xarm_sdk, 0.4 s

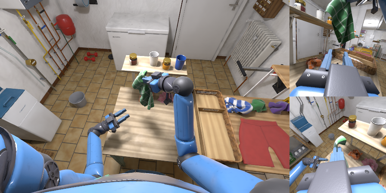R 538 46 454, 56 66 -50, 76 -65 0, 2. L 465 163 218, 57 -79 22, -81 -58 0, 36. Base. Head 6 54. Camera 103 7 918, 58 6 -81, 10 -99 0
right.set_servo_cartesian([537.6, 45.9, 454.2, 179.8, -59.8, 49.6])
right.set_gripper_position(18)
left.set_servo_cartesian([464.9, 162.9, 217.6, -0.4, -77.3, 126.2])
left.set_gripper_position(327)
base.move(0.0, 0.0, 0.0)
head.move(5.7, 54.2)

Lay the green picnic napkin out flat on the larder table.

right.set_servo_cartesian([537.7, 45.9, 454.1, 179.9, -59.8, 49.7])
right.set_gripper_position(27)
left.set_servo_cartesian([486.5, 113.5, 212.7, 0.6, -69.3, 126.2])
base.move(-0.1, 0.0, 0.0)
